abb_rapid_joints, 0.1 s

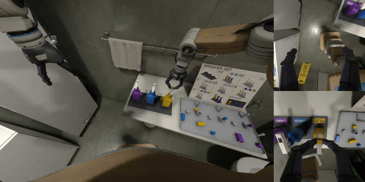R joints 104 16 -128 71 -64 24 -106, 473 -252 217, -3 -1 -100, -32 -95 2, 10, tips 0 -13 146, 0 14 146. L joints 145 31 -123 113 -71 41 -105, 343 257 426, 0 0 -100, 0 -100 0, 126, tips 0 75 146, 0 -74 147. Torso joints 625. Base. Camera 92 -2 686, 61 -2 -79, -3 -100 0
T_ROB_R: MoveAbsJ [104.5,16.2,-127.7,70.5,-63.8,24.5,-106.2], vmax, fine, tool0;
T_ROB_R: g_MoveTo 9.8;
T_ROB_R: Set_thumb [0.0,-12.8,145.8];
T_ROB_R: Set_index [0.0,13.6,146.2];
T_ROB_L: MoveAbsJ [145.5,30.9,-123.3,113.2,-71.3,41.4,-104.7], vmax, fine, tool0;
T_ROB_L: g_MoveTo 126.1;
T_ROB_L: Set_thumb [0.0,74.6,146.0];
T_ROB_L: Set_index [0.0,-74.1,146.5];
Set_torso [624.7];
Set_base [0.0,0.0,0.0];

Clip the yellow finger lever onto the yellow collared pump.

T_ROB_R: MoveAbsJ [103.9,16.2,-127.8,70.5,-63.4,24.0,-106.2], vmax, fine, tool0;
T_ROB_R: g_MoveTo 0.0;
T_ROB_R: Set_thumb [0.0,3.2,138.8];
T_ROB_R: Set_index [0.0,-10.4,135.2];
